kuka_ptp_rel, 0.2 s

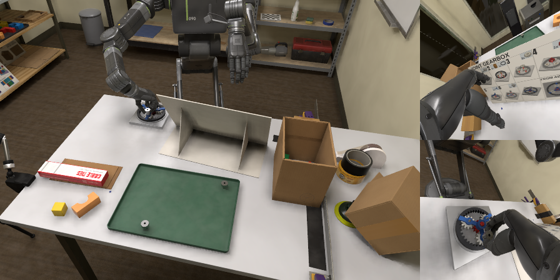R joints 68 37 -63 54 103 -97 -104, 516 -271 66, 0 0 -100, -48 88 0, 16, tips 15 32 124, 24 63 125, 6 63 124, -10 43 56, -21 42 51. L joints 70 -1 -22 79 11 -107 23, 621 83 305, 0 0 -100, -100 0 0, 96, tips 15 12 123, 21 -106 124, 4 -106 125, -13 -107 122, -28 -104 102. Torso joints 260. Base. Camera 1611 -104 871, -73 8 -67, 9 100 2

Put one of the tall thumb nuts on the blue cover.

R: PTP_REL {A1 -5.31, A2 6.80, A3 3.71, A4 11.47, A5 -0.41, A6 13.00, A7 19.46}
R: GRIP(1.1)
R: SET_thumb({thumb_x 0.1, thumb_y 1.2, thumb_z -0.1})
